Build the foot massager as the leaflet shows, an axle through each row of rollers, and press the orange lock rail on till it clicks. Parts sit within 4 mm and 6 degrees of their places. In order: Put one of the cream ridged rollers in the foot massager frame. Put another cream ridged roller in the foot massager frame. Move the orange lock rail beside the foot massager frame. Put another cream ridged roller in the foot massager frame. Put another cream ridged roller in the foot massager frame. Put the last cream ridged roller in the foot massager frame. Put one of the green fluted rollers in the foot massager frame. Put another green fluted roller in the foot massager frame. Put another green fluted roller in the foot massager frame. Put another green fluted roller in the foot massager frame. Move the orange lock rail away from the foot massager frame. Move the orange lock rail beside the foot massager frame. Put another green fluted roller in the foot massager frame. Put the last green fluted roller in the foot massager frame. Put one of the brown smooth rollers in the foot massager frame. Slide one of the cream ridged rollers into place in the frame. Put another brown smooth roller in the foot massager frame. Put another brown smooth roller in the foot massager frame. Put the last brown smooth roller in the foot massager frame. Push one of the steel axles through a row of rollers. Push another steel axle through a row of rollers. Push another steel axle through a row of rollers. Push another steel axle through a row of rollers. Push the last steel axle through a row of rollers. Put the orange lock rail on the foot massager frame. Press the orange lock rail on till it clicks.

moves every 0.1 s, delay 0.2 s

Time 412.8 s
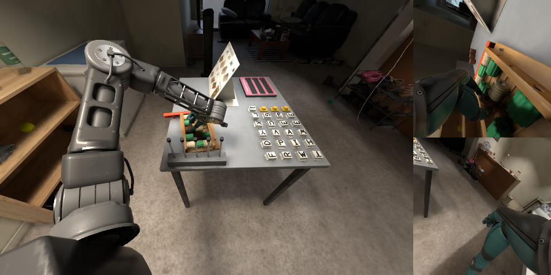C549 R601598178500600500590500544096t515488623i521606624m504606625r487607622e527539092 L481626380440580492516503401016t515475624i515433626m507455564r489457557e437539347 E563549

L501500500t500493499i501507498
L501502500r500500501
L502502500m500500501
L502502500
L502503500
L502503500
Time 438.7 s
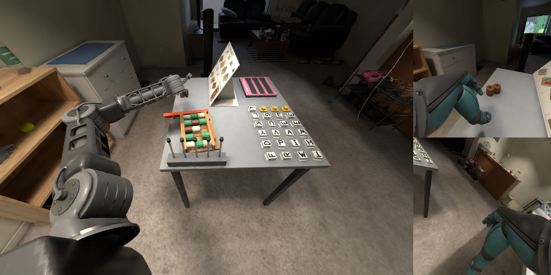C549 R601598178500600500590500544096t515488623i521606624m504606625r487607622e527540092 L467613441535581547570511429028t515483624i515423625m506457574r490460566e399581340 E563549

L482517537509494486500
L484515534508494488500
L488512527506496490500
L492508520505497493500
L495505510
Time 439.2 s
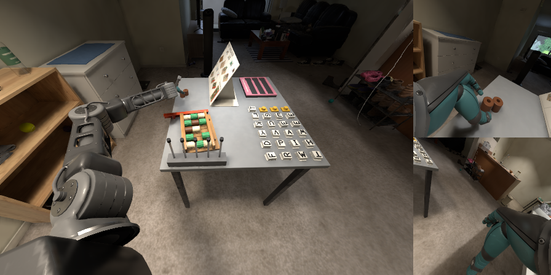C549 R601598178500600500590500544096t515488623i521606624m504606625r487607622e528540092 L458622463548561563579502439028t515483624i515423625m506457574r490460566e404580343 E563549

L498502503501499499500
hold
hold
L502504502
L504510504
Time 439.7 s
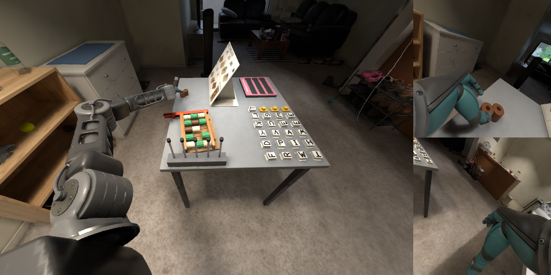C549 R601598178500600500590500544096t515488623i521606624m504606625r487607622e528540092 L456623466549556566580500440028t515483624i515423625m506457574r490460566e406579344 E563549

L506514505
L505514505
L504513505
L503511505
L503509504
